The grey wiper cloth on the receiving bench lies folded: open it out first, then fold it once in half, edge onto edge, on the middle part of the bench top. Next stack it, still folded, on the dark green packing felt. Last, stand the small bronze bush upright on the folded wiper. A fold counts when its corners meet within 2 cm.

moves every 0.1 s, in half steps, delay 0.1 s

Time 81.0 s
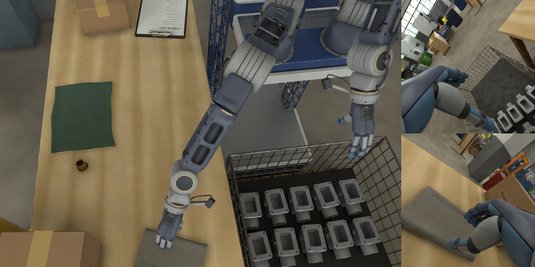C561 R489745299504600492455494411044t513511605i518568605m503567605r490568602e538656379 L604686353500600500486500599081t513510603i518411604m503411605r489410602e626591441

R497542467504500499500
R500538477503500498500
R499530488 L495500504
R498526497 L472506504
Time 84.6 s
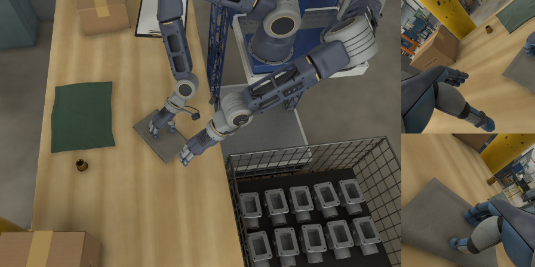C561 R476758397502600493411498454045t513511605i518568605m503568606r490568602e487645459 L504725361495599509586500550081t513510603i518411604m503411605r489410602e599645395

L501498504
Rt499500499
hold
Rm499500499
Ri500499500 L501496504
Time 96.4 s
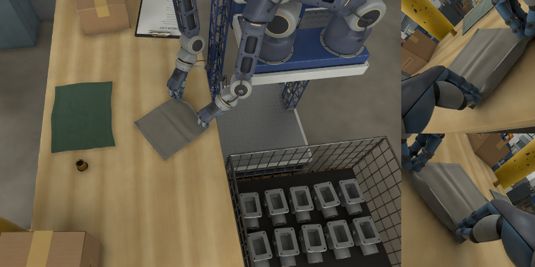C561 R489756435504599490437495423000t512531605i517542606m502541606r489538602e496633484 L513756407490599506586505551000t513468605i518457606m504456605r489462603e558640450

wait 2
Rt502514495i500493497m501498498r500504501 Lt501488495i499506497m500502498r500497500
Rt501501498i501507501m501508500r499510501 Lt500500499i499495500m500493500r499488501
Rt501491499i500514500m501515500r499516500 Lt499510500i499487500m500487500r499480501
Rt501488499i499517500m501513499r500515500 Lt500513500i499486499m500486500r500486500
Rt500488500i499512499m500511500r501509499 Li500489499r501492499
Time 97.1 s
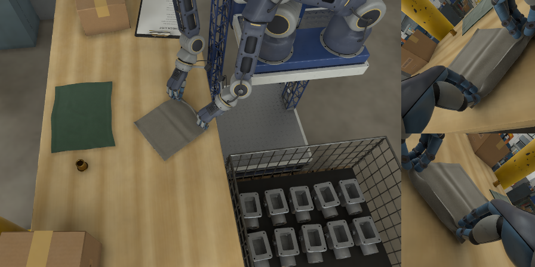C561 R489756435504599490437495423011t513528604i518551606m503552605r488550603e496633484 L513756407490599506586505551012t513473605i518449606m503448605r489447603e558640450

Rt500494500i500505499r501507499 Lt500505500i500495500r501496499
hold
R501496502m500501500
R501480502e510478490 L501480502
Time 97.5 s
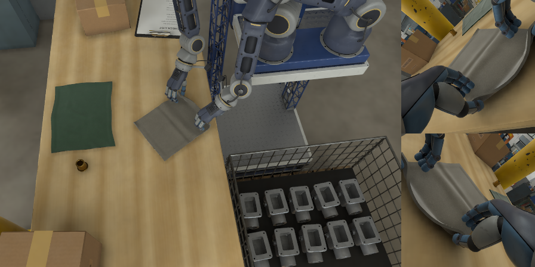C561 R489756435504599490437495423027t513519604i518559605m503559605r489559602e496633484 L513756407490599506586505551027t513480605i517441605m503441605r490442602e558640450

R501458502e522452480 L501456502
R501448502e530442477 L502448503
R502450503e532446476 L501452502
R501468502e522466483 L501468502
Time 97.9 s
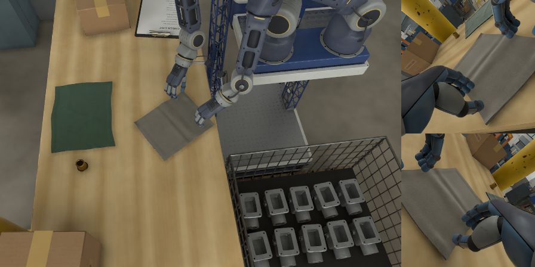C561 R489747435504599490437495423027t513519604i518559605m503559605r489560602e502622480 L512747407490599506586505551027t513480605i517441605m503441605r490441602e563632450

R503488500e508488494 L501486502
Re502498499
hold
Rt500502500i500498500m500498500r500498500 L501500502500502500500t500498500i500502500m500502500r500501500
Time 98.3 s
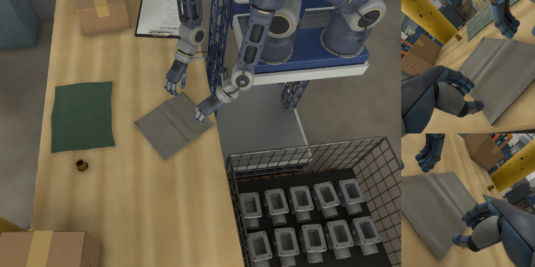C561 R489745435504599490437495423027t513519604i518559605m503559605r489560602e503621479 L513745407490599506586505551027t513480605i517441605m503441605r490441602e563630450

R504512505499500498500t500504500i500499500m500499500e487512490 L504514502t500494499i500503499m500501500
R509532508500502497500t500502500m500498500e473528478 L508532504502502499500t500499500i500501500m500502500
R509542508t500503500i500499500e467536470 L508540507
R508540507500504500500t500499500e469538466 L506540505502502499500e491528485
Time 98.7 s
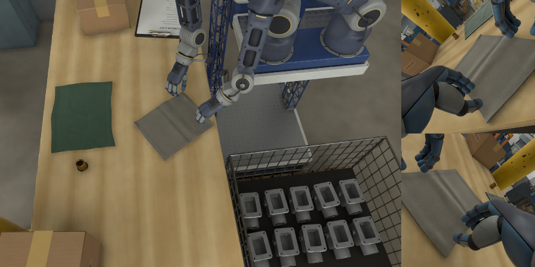C561 R490751436505599490436496423023t513522604i518558605m503557605r489558602e498626475 L514751408491599507587504550023t513478605i517443605m503443605r490442602e561635449

R506534505t500504499m500499500e474534477 L505534504e496522478
R506526505t500499500m501500500e480528490 L504526502e497518482
R504522505502500499500m500501500 L502522503e496516488
R501522502m500501500 L502520503e496516488
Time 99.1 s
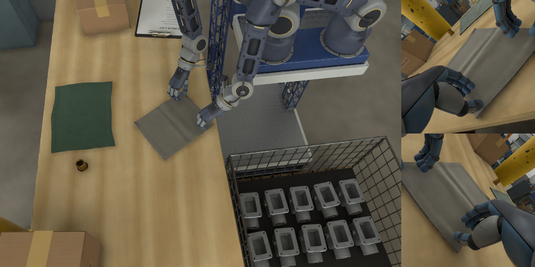C561 R491757437506599490435496424022t513523604i518557605m504557605r489558602e493632471 L514757408492599508587503549023t513479605i517443605m503443605r490442602e560639445

R503514500 L501514502
R501504502 L501504502
L504502502499500498500
hold
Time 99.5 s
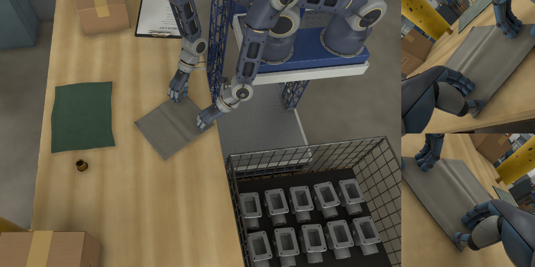C561 R491759437506599491435497424022t513522604i518557605m503557605r490558602e492634471 L514759408492599507587503549023t513478605i517443605m503443605r490442602e560640444

Rt500499501m500500501 Lm500499501
Rt500504500i500497500m500496500r500496500 Lt500495500i500506500m500504501r500505500
Rm500495500
Rt500505500i500496500m500495500r500496500 Li500506500m500505500r500506500
Ri500496500m500495500r500496500 Lt499495500i500506500m500506500r500506500
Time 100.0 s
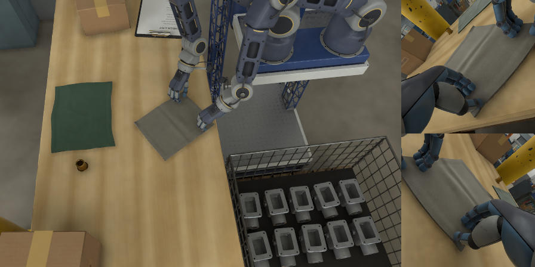C561 R491759437506599491435497424017t513525604i518555605m503554605r490554602e492634471 L514759408492599507587503549015t513475605i517447606m504447605r490446602e560640444

Rt500503500m500495500r500496500 Lt499495500i500506500m500505500r500506500
Rt499504500i500496500m500495500r500496500 Lt499495500i500507500m500505500r500506500
Rt499504500i500496500m500495500r500496500 Lt500495500i500507500m500505500r500506500
Rt500504500i500496500m500495500r500496500 Lt500495500i500507499m500505500r500506499
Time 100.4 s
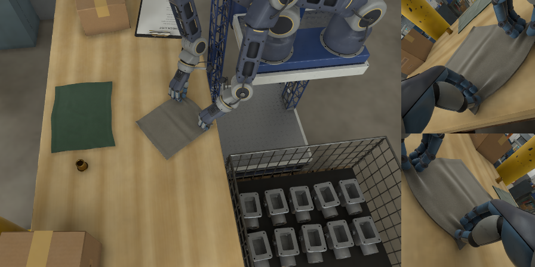C561 R491759436506599491435497424007t513529604i518550605m504548605r490549602e492634471 L514759408492599507587504549004t513470605i518454606m504453605r490453603e560640444

Rt500504500i500496500m500495500r500496500 Lt500493500i500508498m500506500r500506499
Rt500505500i500496500m500495500r500496500 Lt500497499m500506499r500506500
Rt500506500i500496500m500495500r500496500 Lt500494498i500505498m500503498
Rt500503500i500495500m500499500r500496500 Lt500487496i499508497m500504498
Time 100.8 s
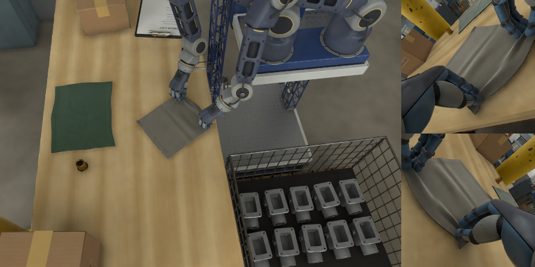C561 R491759436506599491435497424002t513531605i518547606m503544606r489545602e492634471 L514759408492599507587504549002t513471606i518457606m503456606r489460603e560640444

Rt500502499i500494499m500500499r500496500 Lt501481494i498510496m500505497
Ri500493498r500495500 Lt501478492i498511495m500506497
Rt500509498i499496499m500497499
Rt501515496i499494498m500495499
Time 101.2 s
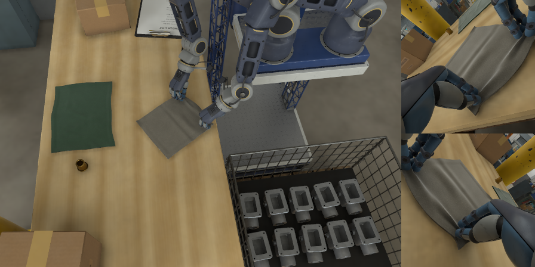C561 R491759436506599490435497424002t513530606i519544606m503545606r489539602e492634471 L514759408492599507587504549000t512470606i516458605m503458605r490462603e560640444

Rt501520493i498491496m500494497
Rt502521493i499490496
Rm501494497
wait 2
R494480495 L495482494
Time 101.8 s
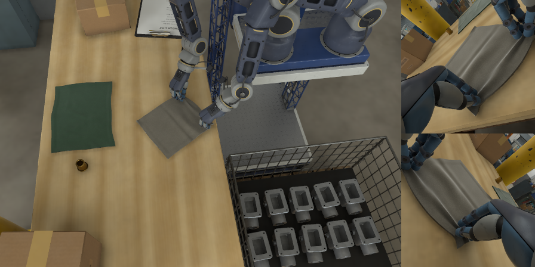C561 R491759437506599491435497424000t513532606i519545606m504545606r489538602e492634471 L514759408492599507587503549000t511470606i515458605m502458605r490462603e560640444

R486458488m500493497 L486460488
R479448483 L478448482
R474446480 L473444478
R464448473 L464446473
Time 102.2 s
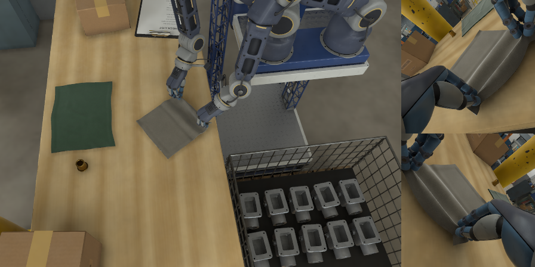C561 R487750433506599491435497424000t513532606i519545606m503544606r489538602e499623469 L510751405492599507587503549000t511470606i515458605m502458605r490462603e564633441

R455452464 L456452466
R448462459 L448464459
R444478454 L444478454
R444498454 L444498454
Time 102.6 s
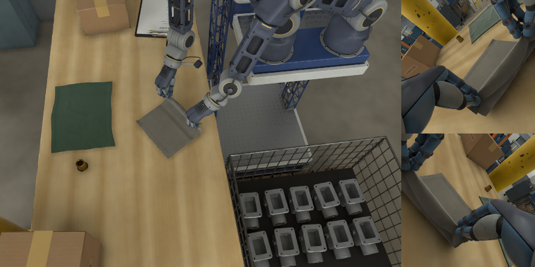C561 R476741425506599491435497424000t513532606i519545606m503544606r489538602e502618466 L500742397492599507587503549000t511470606i515458605m502458605r490462603e570634429

R449514456498500501500 L447514458
R457524467 L457524467
R468530475 L468530475
R475534481 L475534481
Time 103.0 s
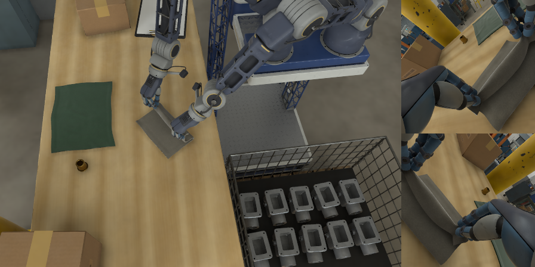C561 R466745416506599490435496424000t513532606i519545606m503544606r489538602e497625462 L489745388493599507587503549000t511470606i515458605m502458605r490462603e572647417

R479538483 L479538483
R481536485 L481536485
R483532488 L483532488
R491518495 L489518493
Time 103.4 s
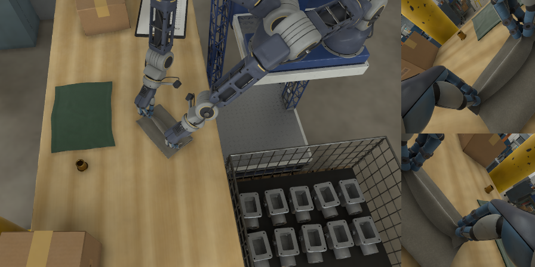C561 R461754412506599490435496424000t513532606i519545606m503544606r489538602e492634459 L484754383493599507587503549000t511470606i515458605m502458605r490462603e571659412

hold
Rm501493497
hold
L502498503
Ri498488496
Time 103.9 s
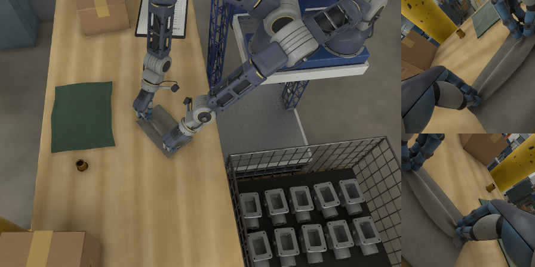C561 R460755411506599490435496424000t514532606i519545606m503544606r489538602e492634458 L483756383492599507587503549000t511470606i515458605m502458605r490462603e571660412

Ri498489496 Lt503479493m501504498
Rt500512495i498495498m500499498r499506501 Lt503487495i502505498m501498499r499494501
Rt499495499i499509500m500511500r499518502 Lt502503499i503491501m500487501r499486501
Rt499483499i499518500m500517500r500526501 Lt501516499i502480501m501480500r498476500
Rt500480499i500520499m500520499r500518500 Lt501519499i501478499r500477500
Rm500513499r501508499 Lm501488500r501487499
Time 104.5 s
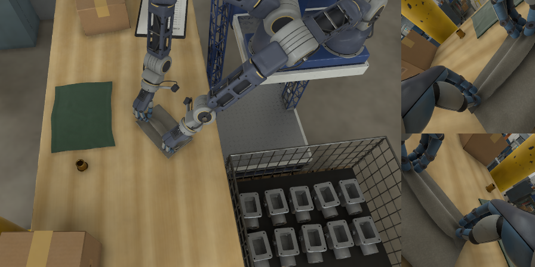C561 R460755411506599490435496424021t513523605i518556606m503557606r489558604e492634458 L483756383492599507587503549021t513477605i517445606m503443605r488444603e571660412

Ri500506499r501506499 Lt500507500m500494500r502494499
Rt500498500 Lt500502500i500498500r501498499
hold
hold
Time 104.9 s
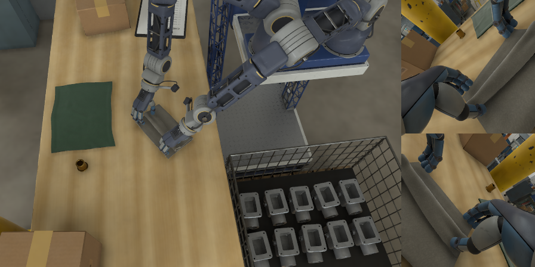C561 R460755411506599490435496424041t513513604i518566605m503566605r490566602e492634458 L483756383492599507587503549041t513488604i517434605m503434605r490434602e571660412

R500498500 L498498501
R486500488 L485500491
R472500476 L470500478e509562475
R464492470 L461492469
